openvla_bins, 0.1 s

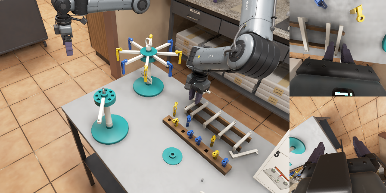R -369 -235 1094, -8 75 65, -39 -63 67, 94. L 231 11 1052, 0 73 68, -63 -53 57, 26. Base. Camera 1594, 0 -73 -68

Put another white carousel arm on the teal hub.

128 128 128 128 128 128 255 127 131 132 128 127 127 70 128 128 128
